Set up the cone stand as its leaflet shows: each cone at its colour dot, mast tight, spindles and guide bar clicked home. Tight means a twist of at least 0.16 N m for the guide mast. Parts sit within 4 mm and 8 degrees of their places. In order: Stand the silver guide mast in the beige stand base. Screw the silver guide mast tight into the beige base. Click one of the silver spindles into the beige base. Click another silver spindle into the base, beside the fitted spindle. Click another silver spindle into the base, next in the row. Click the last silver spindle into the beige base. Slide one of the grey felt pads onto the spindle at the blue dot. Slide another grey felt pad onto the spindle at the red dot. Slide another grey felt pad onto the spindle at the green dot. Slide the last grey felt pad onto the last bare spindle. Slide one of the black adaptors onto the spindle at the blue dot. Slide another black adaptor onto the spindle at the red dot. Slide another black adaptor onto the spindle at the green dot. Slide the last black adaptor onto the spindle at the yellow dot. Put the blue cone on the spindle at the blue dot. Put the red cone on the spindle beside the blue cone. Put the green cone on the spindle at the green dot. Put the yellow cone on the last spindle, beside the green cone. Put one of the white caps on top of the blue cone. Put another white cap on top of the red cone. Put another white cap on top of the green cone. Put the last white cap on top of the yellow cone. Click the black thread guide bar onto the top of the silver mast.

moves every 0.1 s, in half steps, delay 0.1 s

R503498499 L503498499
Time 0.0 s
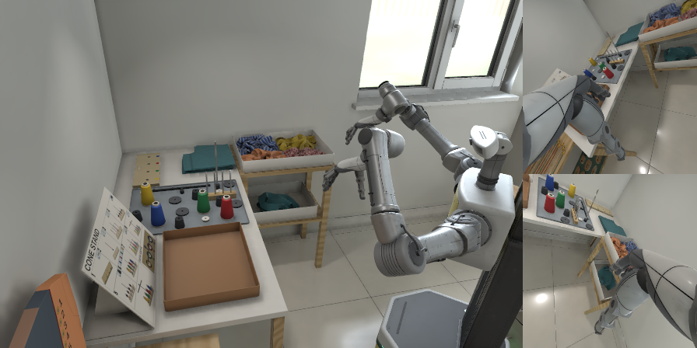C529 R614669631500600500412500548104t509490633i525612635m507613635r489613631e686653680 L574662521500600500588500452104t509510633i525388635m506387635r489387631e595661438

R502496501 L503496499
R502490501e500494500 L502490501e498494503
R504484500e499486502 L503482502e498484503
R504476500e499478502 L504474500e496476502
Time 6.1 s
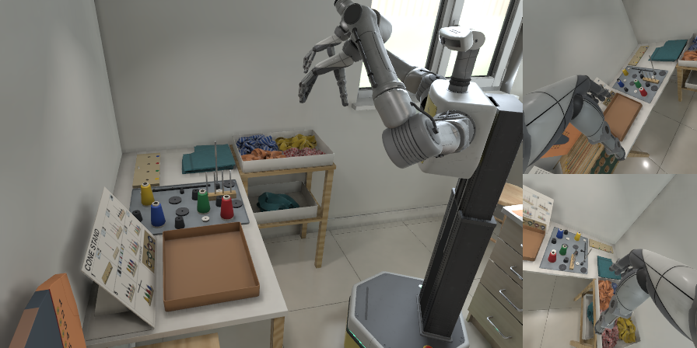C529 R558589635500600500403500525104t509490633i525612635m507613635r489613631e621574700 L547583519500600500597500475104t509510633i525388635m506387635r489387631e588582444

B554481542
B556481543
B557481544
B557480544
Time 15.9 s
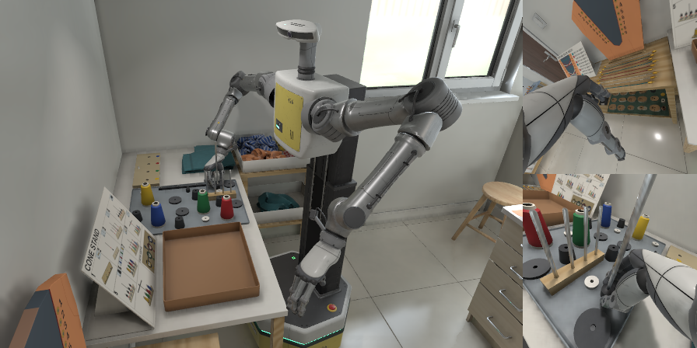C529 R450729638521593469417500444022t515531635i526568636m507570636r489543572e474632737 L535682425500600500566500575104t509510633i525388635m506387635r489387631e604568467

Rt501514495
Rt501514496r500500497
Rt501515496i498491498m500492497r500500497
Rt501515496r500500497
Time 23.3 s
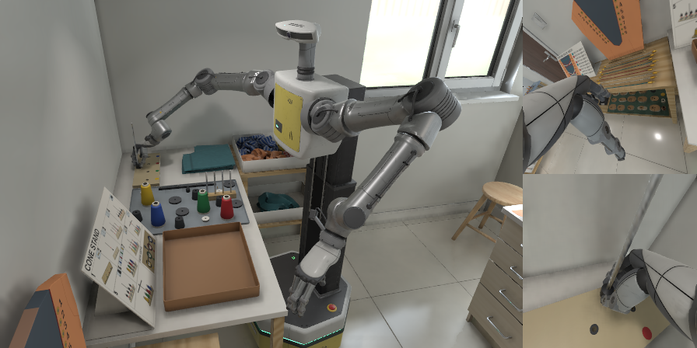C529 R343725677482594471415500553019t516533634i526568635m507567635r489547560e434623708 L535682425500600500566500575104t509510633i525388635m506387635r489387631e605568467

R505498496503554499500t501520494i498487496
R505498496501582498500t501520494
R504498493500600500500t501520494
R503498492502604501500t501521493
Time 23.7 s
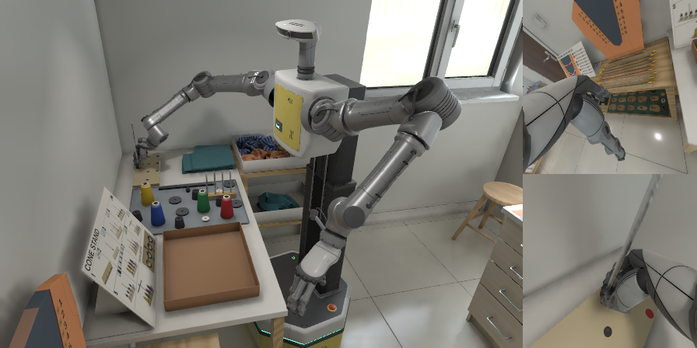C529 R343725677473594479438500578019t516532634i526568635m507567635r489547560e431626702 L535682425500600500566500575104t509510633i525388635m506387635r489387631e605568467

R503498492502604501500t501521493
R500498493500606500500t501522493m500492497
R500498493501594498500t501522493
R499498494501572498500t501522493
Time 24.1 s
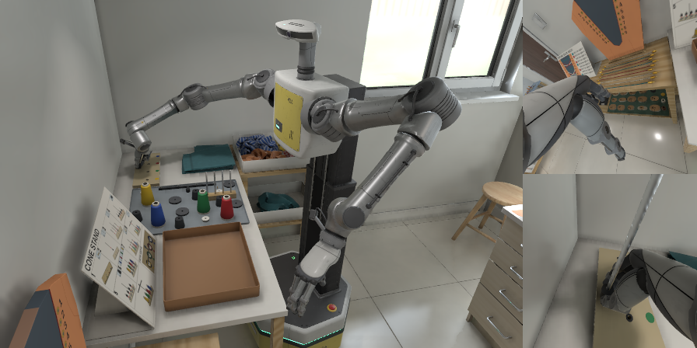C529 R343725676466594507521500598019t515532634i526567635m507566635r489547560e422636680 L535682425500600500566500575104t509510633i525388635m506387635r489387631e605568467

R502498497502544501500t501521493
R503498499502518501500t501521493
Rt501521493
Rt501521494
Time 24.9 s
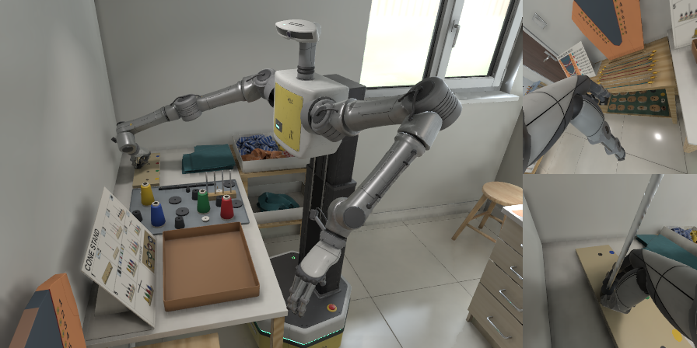C529 R343725676472594519554499584020t516532634i526568636m507567635r489547560e419640659 L535682425500600500566500575104t509510633i525388635m506387635r489387631e605568467

R503498502501486503500t500499500
R502498504501468503500t500499500i500500499m500501499
R501498506501446503500t500499500i500501500m500502500
R502498508500430504500t499495500i499505500m500506500r500499501
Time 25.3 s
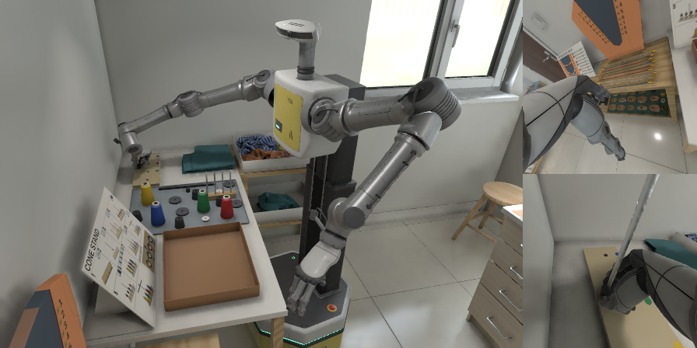C529 R343725676467593514538499593023t515531634i526571636m507569635r489547560e420638669 L535682425500600500566500575104t509510633i525388635m506387635r489387631e605568467

R504498509499420506500t499496500i499505500m500507500r500498505
R505500508499412506500r500497507
R504500509497408505500i500501499m500501500r500497507
R502498508496406507500i501499500m500499500r500499506
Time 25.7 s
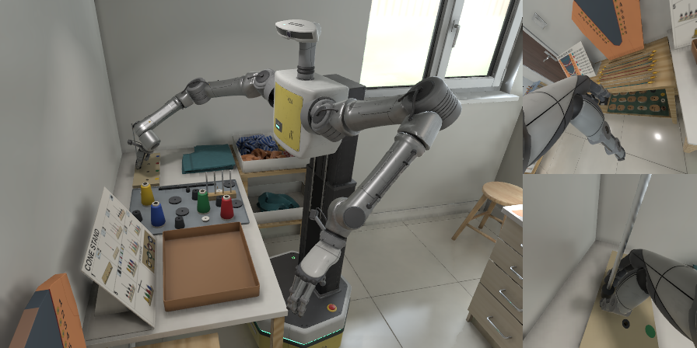C529 R343725676461592491476499597033t515526634i525575636m507576635r489544566e426630692 L535682425500600500566500575104t509510633i525388635m506387635r489387631e605568467

R501498510494406506500
R501498510492410505500
R499496509493436503500t500501500r500500501
R499496506495462504500
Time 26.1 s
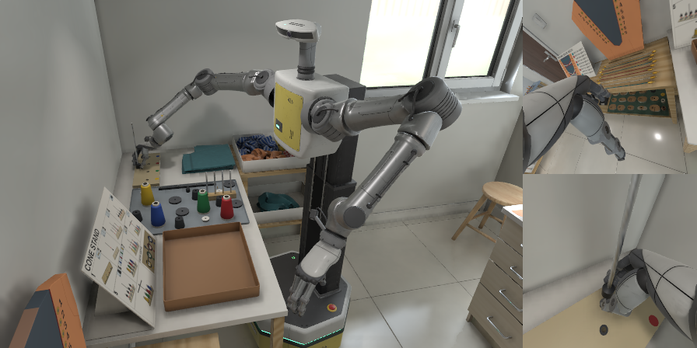C529 R344725676474590466421500561032t515526634i526574636m507575635r489544570e434623707 L535682425500600500566500575104t509510633i525388635m506387635r489387631e605568467

R498496503496474502500r500500501
R501500503497476501500
R499500502497476501500
R499498502496476502500
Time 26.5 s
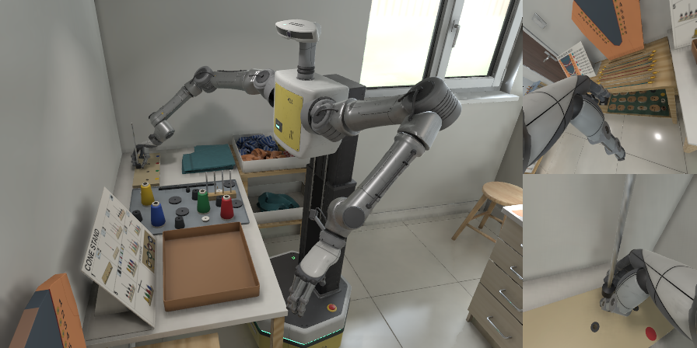C529 R344725676481589459410501543031t515527634i526574636m507575635r489544571e434620707 L534682425500600500566500575104t509510633i525388635m506387635r489387631e605568467

R497492505498478503500
R499492506499482502500
R502496504500490500500
hold
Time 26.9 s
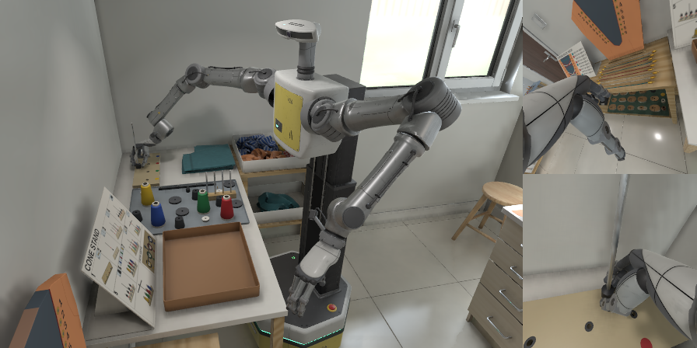C529 R343724677486588455404500529031t515527634i526574636m507575635r489544571e426613697 L534682425500600500566500575104t509510633i525388635m506387635r489387631e605568467

hold
hold
Rt500502500i500496500m500497500
Rt501504500i500494500m500495500
R502498501500502500500i500494499
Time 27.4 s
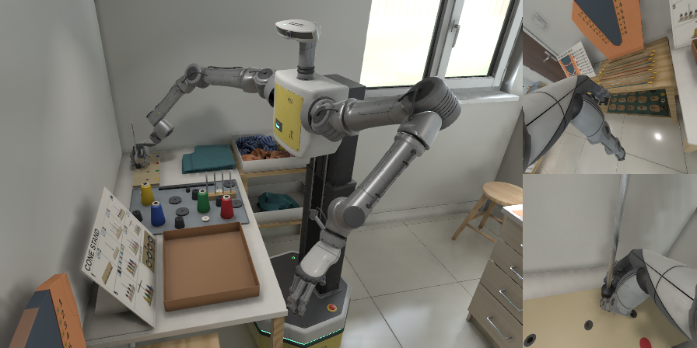C529 R343724677486588455404500529031t515527634i526574636m507575635r489544571e425613696 L535682425500600500566500575104t509510633i525388635m506387635r489387631e605568467

Rt501503500i500494499m500495500
R503498499500502500500t500503501i499499500m500501500
R504498500500502500500t500499500m500499500
R504498500500506500500t500506499i499496499m500496499r500500499
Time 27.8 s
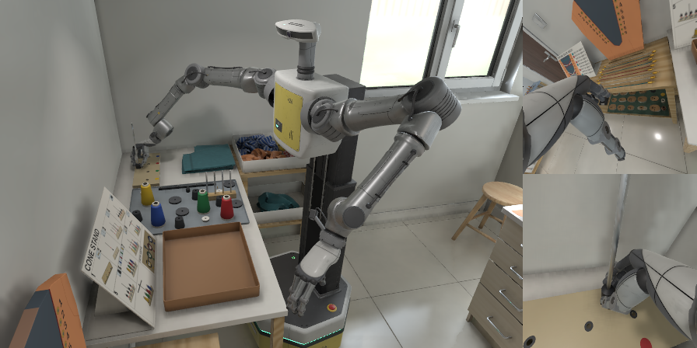C529 R343724677486588455405500530023t515531634i526569636m507570636r489544571e426613696 L534682425500600500566500575104t509510633i525388635m506387635r489387631e605568467

R504502498500512500500t501512496i499492497m500492497r500500497
R508504495500516500500t501517495i499490497m499490496
R508502495498518499500t501516495r500500497
R507500497498518499500t501515495r500500497
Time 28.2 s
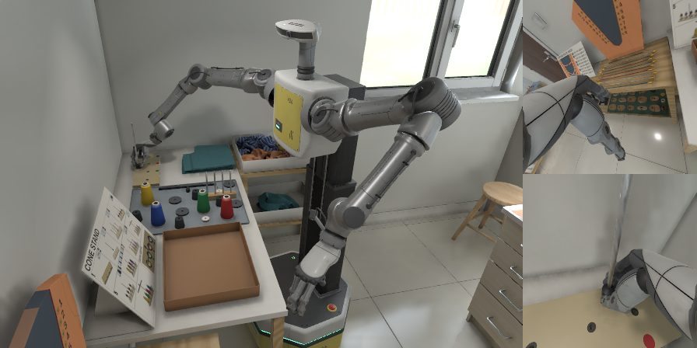C529 R343725677482589457407500538020t516533634i526569635m507570635r489544569e430616703 L534682425500600500566500575104t509510633i525388635m506387635r489387631e604568467

R504498500499520502500t501514496i498490497r500500497
R504498500499520502500t500513496r500500497
R503498499500520500500t500514496r500501497
R505500496500540500500t500514496r500501497
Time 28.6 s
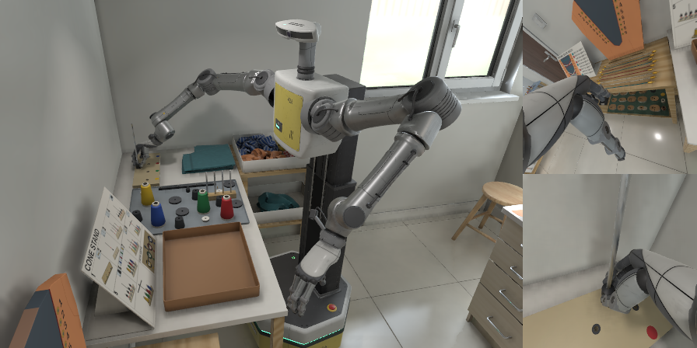C529 R343725677477588459414501551019t516534633i526569635m506569635r489544566e437624711 L535682425500600500566500575104t509510633i525388635m506387635r489387631e605568467

R509500494500574500500t500514495r500501497
R507498493502600501500t500514495r500501497e472546450
R505498489502612501500t500514495e453548417
R501498487502616501500t500515495m500493497r500501499
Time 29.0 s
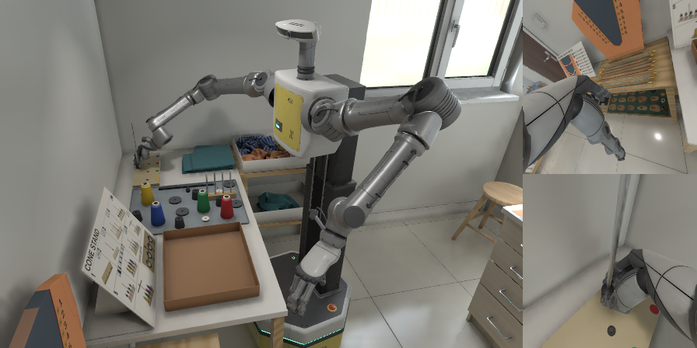C529 R343725677463588471441501580019t516533633i526569635m506569635r489545562e436631707 L535682425500600500566500575104t509510633i525388635m506387635r489387631e605568467

R498498487502618501500t500516495
R498498487502608501500t500516495m501494498
R499498490503584499500t500516495
R500498493501556498500t500516495
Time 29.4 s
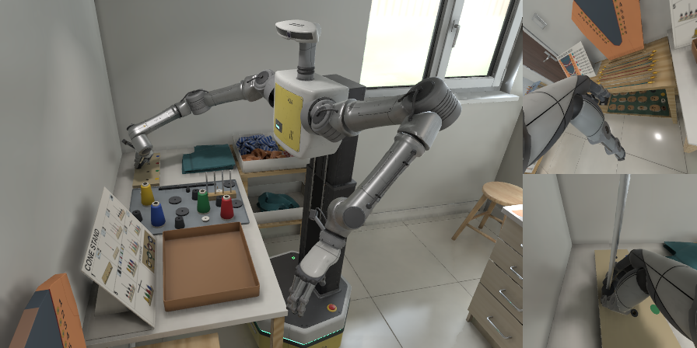C529 R343725676455588514532501595019t516532633i526567635m506568634r489546561e425642680 L534682425500600500566500575104t509510633i525388635m506387635r489387631e605568467

R502498497500526500500t500515496
R504498498t500515496
Rt500515496
Rt500515496
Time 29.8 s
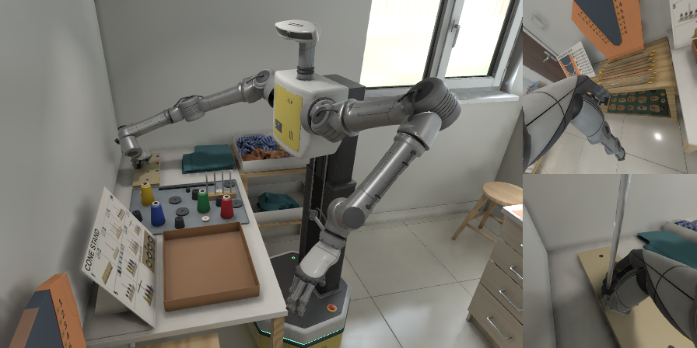C529 R343725676461589525555500584019t516533633i527568635m507569635r489546561e421643666 L534682425500600500566500575104t509510633i525388635m506387635r489387631e605568468

R502498501t500515496 L502500501
Rt500515496
Rt500515496
Rt500515496
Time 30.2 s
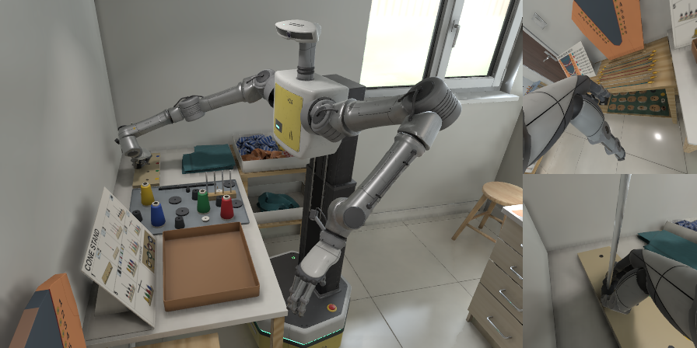C529 R343725676461588525554500584019t516533634i526568635m507569635r489546561e421643666 L535682425500600500566500575104t509510633i525388635m506387635r489387631e605568468

R502498501t500515495
Rt500515495
Rt500515495
Rt500515496
Rt500512497i498492498m500495498
R503498499t500504499i499497499m500498499
R503498499500496500500t500499500i500501500m500501500
R503498499500490500500
R504498500500482500500t500499500
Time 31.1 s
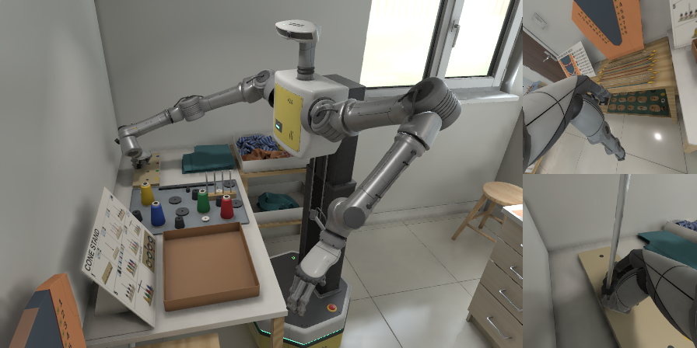C529 R343725676461588525554500584020t516533634i527569636m507570635r489546561e421643667 L535682425500600500566500575104t509510633i525388635m506387635r489387631e605568468

R504498505500456500500t500499500i500500499m500501500
R504498509499428502500t500497500i500501500m500502500
R504498512499414502500i500502500m500503500
R504498512498412499500m500503500
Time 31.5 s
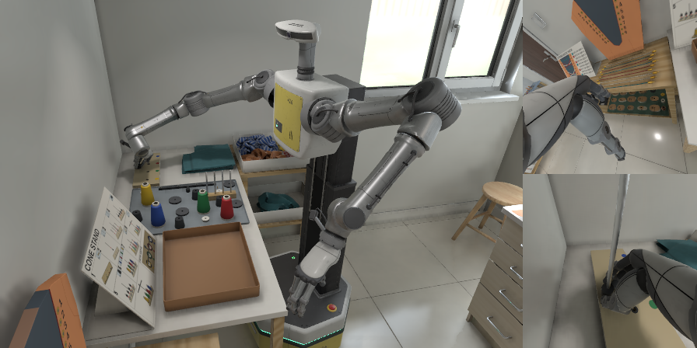C529 R343725676454588511523500597025t515531634i527572635m507572635r489546561e425641684 L534682425500600500566500575104t509510633i525388635m506387635r489387631e605568468

R503500511498412499500i499502500m500502500r500499502
R500500512500410500500t500499500r500498505
R500498512498410499500t500498501r500497507
R498498511498414499500r500499506
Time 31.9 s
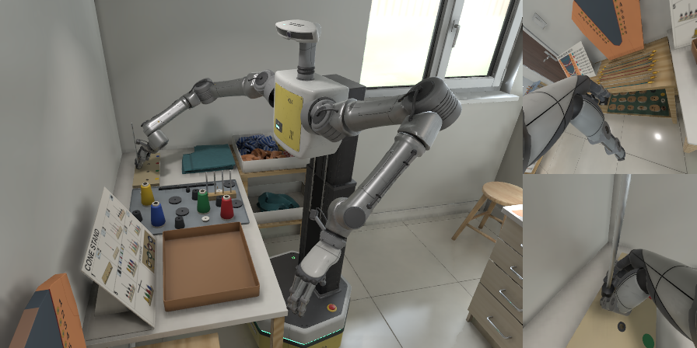C529 R343725676456589484465500594029t515529634i526574636m507575635r489545562e434632704 L535682425500600500566500575104t509510633i525388635m506387635r489387631e605568467

R497496508497438501500r500500505
R499494506496468502500r500500504
R500496504499482502500
R500498504500484500500
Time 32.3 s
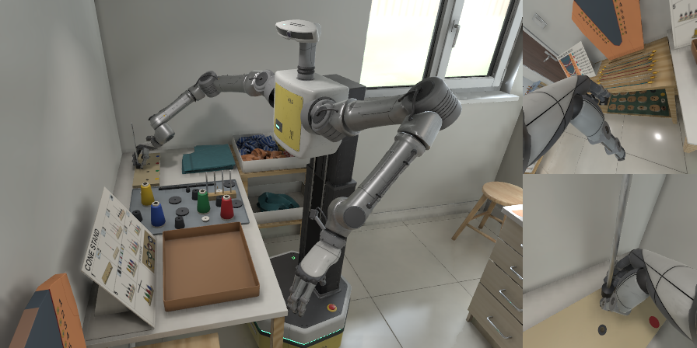C529 R343725677471589463422500562031t515527634i526574636m507575635r489544570e438626711 L535682425500600500566500575104t509510633i525388635m506387635r489387631e605568467

R501498503500484500500
R499496502497484501500
R499498502497484501500
R503500499498484499500
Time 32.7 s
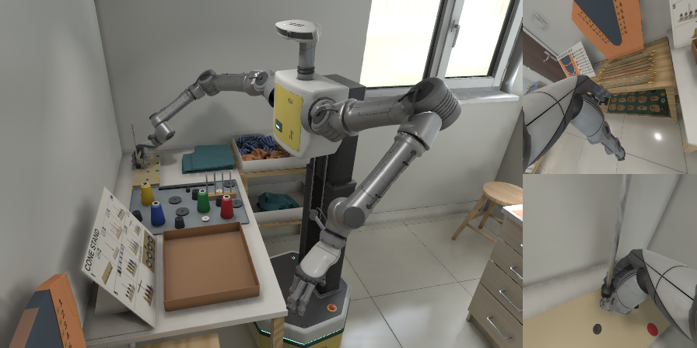C529 R343725677476589461415500553031t515527634i526574636m507575635r489543571e437625711 L534682425500600500566500575104t509510633i525388635m506387635r489387631e605568467

R503500499500484500500
R501502498499486502500
R503506495499486502500
R499494502500486500500
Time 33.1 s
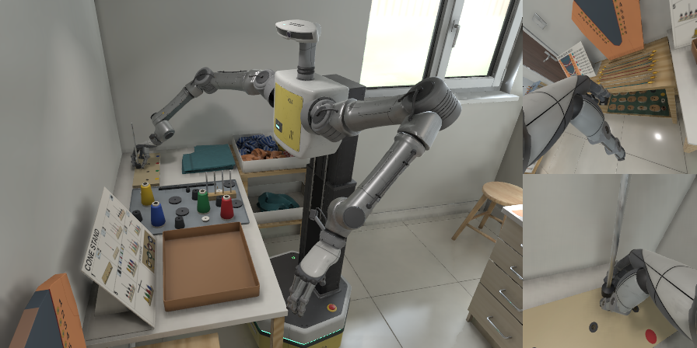C529 R343726677481588457409501541031t515527634i526574636m507575635r489543571e434621707 L535682425500600500566500575104t509510633i525388635m506387635r489387631e605568467

R500490507
hold
R505500503
hold
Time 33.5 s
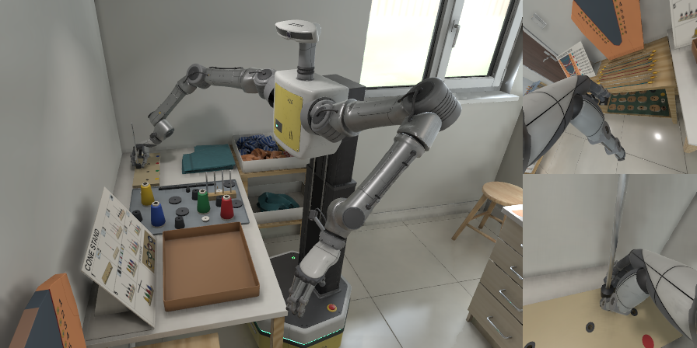C529 R343725677484588456407500536031t515527635i526574636m507575635r489543571e427614699 L534682425500600500566500575104t509510633i525388635m506387635r489387631e604568467

hold
hold
hold
hold
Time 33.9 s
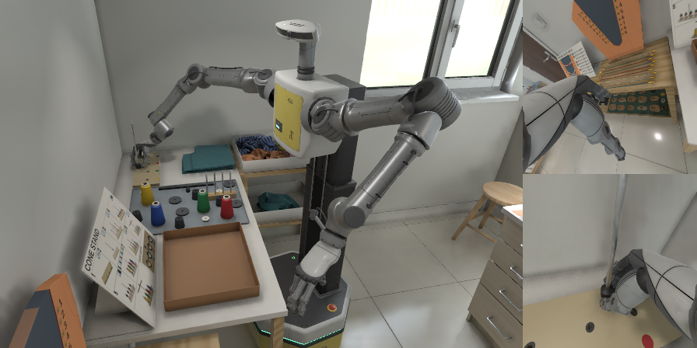C529 R343725677484588456407501536031t515527634i526574636m507575635r489543571e427614698 L535682425500600500566500575104t509510633i525388635m506387635r489387631e605568467

hold
R503498499
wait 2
Rt500503500i500497500m500499500
Rt501506500i500494500m500495500
Ri500494500
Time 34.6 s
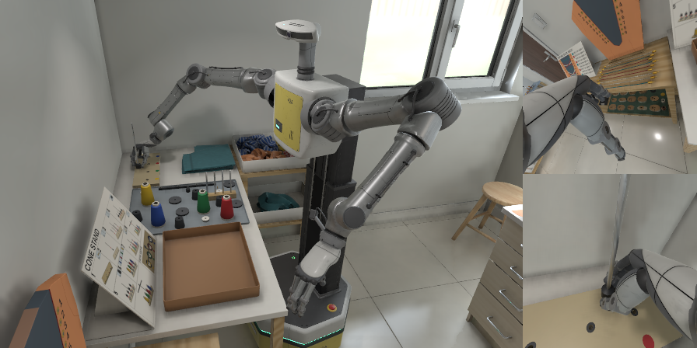C529 R343725677484588456407501536029t515529635i526573636m507574635r489543571e427614698 L535682425500600500566500575104t509510633i525388635m506387635r489387631e605568467

R504500500502502501500t501505500i500494500m500495500
Rt500500499i500498500m500495500
R504500500499502502500t501507498i499496499m500497499r500500499
R507506493497506501500t501514496i498492497m500495497r500500497
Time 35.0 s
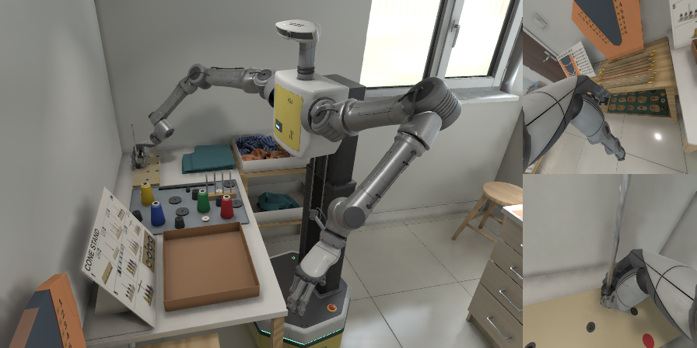C529 R343725677483589457407500537022t515531635i526569636m507570636r489543571e428615700 L535682425500600500566500575104t509510633i525388635m506387635r489387631e605568467

R506504494498512499500t502520494i498489496m499492496e541550547
R507500497498516499500t501518495r500500497e548560551
R506498501500520500500t501517495r500500497
R504496500501522503500t501516495r500500497
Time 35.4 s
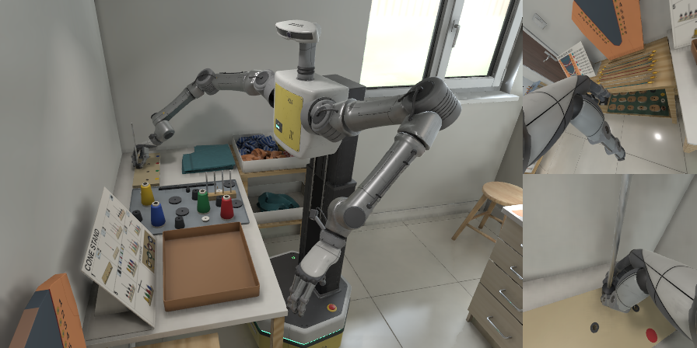C529 R343725677479588458411501546019t516535634i526569636m506570635r489543568e436623710 L535682425500600500566500575104t509510633i525388635m506387635r489387631e605568468

R503496499501524503500t501516495m500491497r500500497
R503496499500524500500t501516495r500501497
R506498499500536500500t501516495r500501497
R507498497500570500500t501516495r500501497
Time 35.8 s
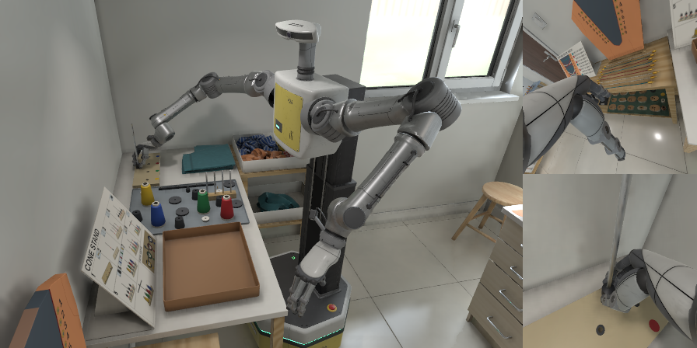C529 R343725677472589463421501562019t516534634i526569636m506569635r489544564e439628712 L534682425500600500566500575104t509510633i525388635m506387635r489387631e605568467

R506498494499600502500t501516495
R505496492501610503500t501516495m500492497r500501498
R505496489502612501500t501517494m500493497
R502498489503612499500t501518495r500502499e439540360
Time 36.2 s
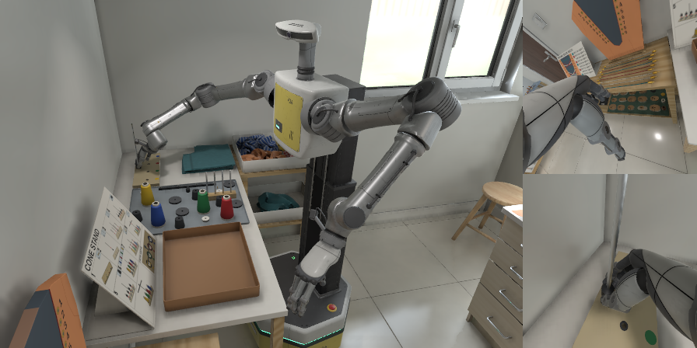C529 R343725676453588491483501598019t516533634i526568636m506569635r489545561e435638702 L534682425500600500566500575104t509510633i525388635m506387635r489387631e605568467

R502498489501602498500t501518495e438520346
R501496491501580498500t501518494m500494498e450504358
R503496495503554499500t501518494e468500386
R504496498502526501500t501518494
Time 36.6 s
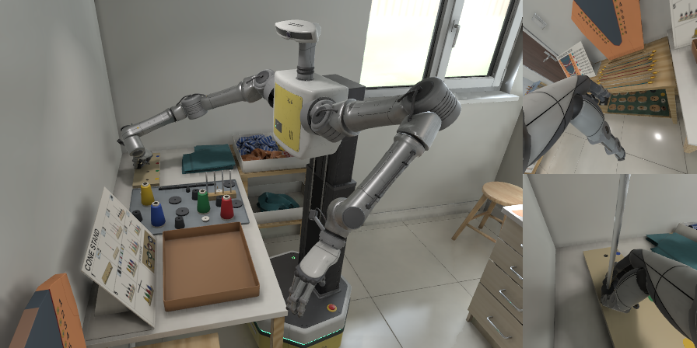C529 R343725676458588520545501589019t516533634i526568635m507568634r489547560e423643674 L534682425500600500566500575104t509510633i525388635m506387635r489387631e605568468

R506496499t501518495
Rt500518495
Rt500518495
R503496499t500518495
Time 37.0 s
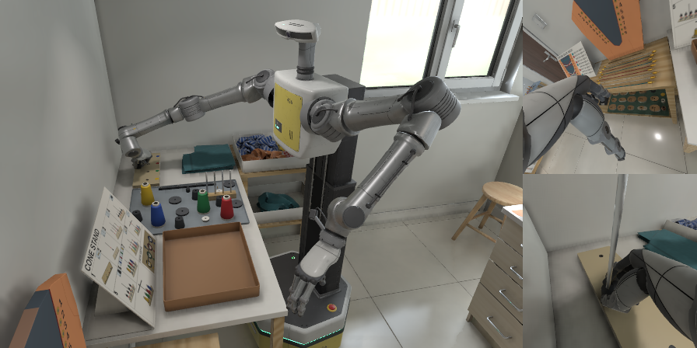C529 R343725676460588526555500584019t516533634i526568636m507568635r489547560e421643667 L534682425500600500566500575104t509510633i525388635m506387635r489387631e605568468

Rt500518494
Rt500518494
Rt500517494
R503498502500500500500t500517494
Rt500517494
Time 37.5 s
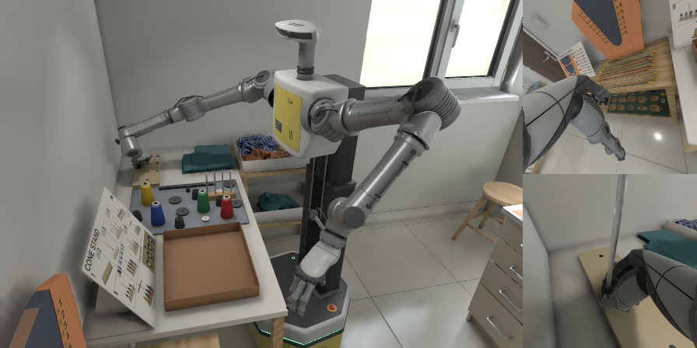C529 R343725676460588526555500584019t516533634i526568636m507569635r489547560e421643666 L534682425500600500566500575104t509510633i525388635m506387635r489387631e605568468

Rt500518495
Rt500518495
Rt500514496i498491497m500495498
R504496500500498500500t500505498i499497499m500498499
R506496499500494500500t500499500i500501500m500501500
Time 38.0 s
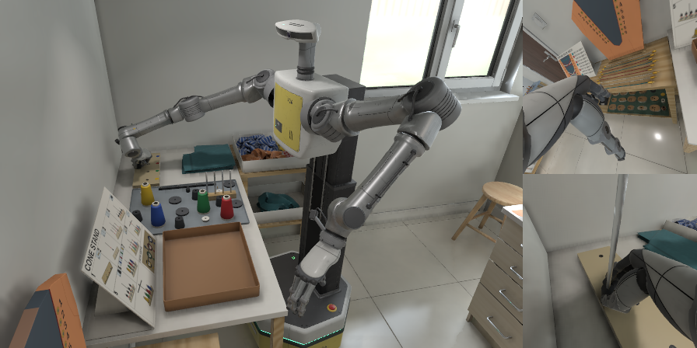C529 R343725676460588526555500584019t516533634i526568636m507568635r489547560e421643666 L535682425500600500566500575104t509510633i525388635m506387635r489387631e605568468

R506496499500490500500
R504496500500480500500i500501500m500501500
R501496506500450500500t500499500m500501500e513478577
R503498511498416499500t500498500i500502500m500503500
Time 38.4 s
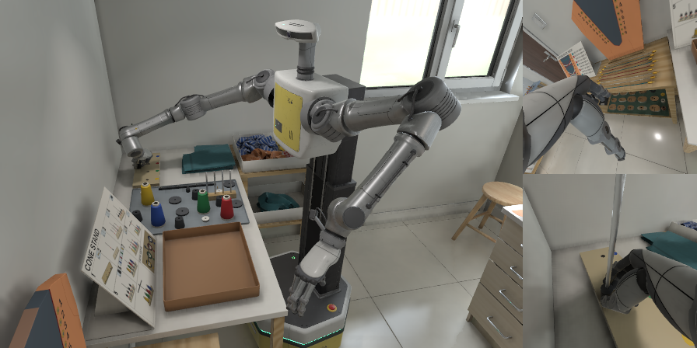C529 R343725676458588523548500588023t515531634i527571636m507570635r489547560e422643672 L534682425500600500566500575104t509510633i525388635m506387635r489387631e605568468

R505500515498398499500t499496500i500503500m500504500
R503500514498390499500
R500500512498388499500r500498504
R498498511498388499500i499501500r500497507
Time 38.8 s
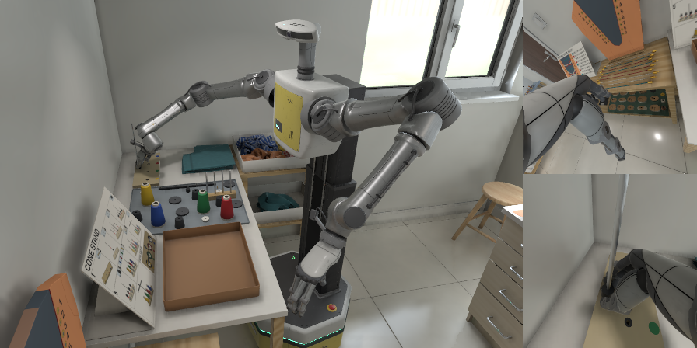C529 R343725676454588490478499598030t515528634i527574636m506574635r489547560e430633698 L535682425500600500566500575104t509510633i525388635m506387635r489387631e605568467

R500496507498408499500r500497507
R501496506497438501500r500499506
R498496503497458501500r500500504
R498496503499462502500r500500503
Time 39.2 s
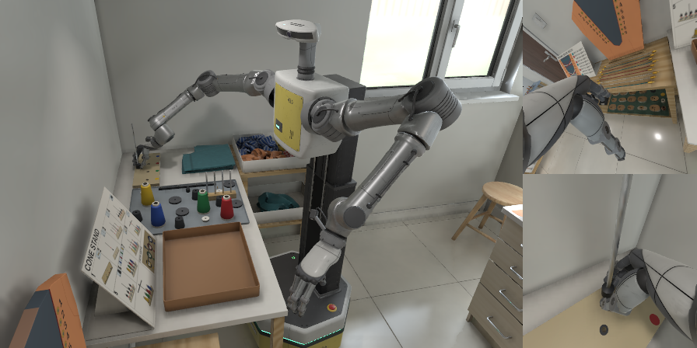C529 R344725676469589466425500567031t515527634i526575636m506575635r489543567e437625710 L535682425500600500566500575104t509510633i525388635m506387635r489387631e605568467

R499498502499462502500
R498496503499474502500
R495492504
hold
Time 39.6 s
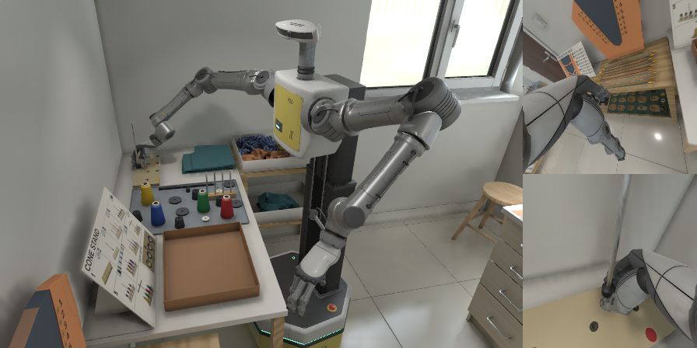C529 R343725677480589458409500542031t515527634i526575636m506575635r489543571e434621708 L534682425500600500566500575104t509510633i525388635m506387635r489387631e605568467

hold
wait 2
Rt500503500i500495500m500499501
Rt501505500i500493499m500496500
Ri500493499m500496500
